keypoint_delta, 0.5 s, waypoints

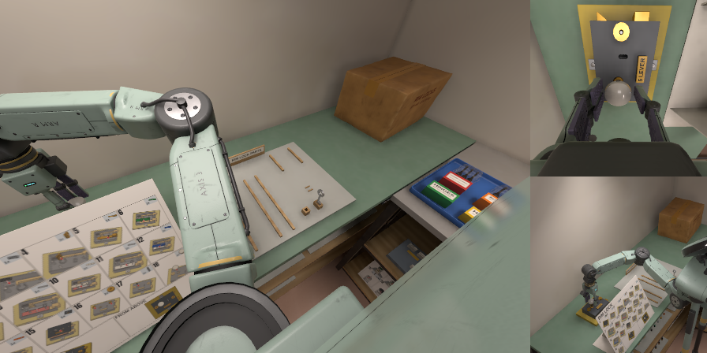R -500 419 285, -1 100 0, 51 0 -86, 51. Base. Head -30 48. Camera 534, 0 74 67, 100 0 0

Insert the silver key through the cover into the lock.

R500493500498500504503500495 B500500500
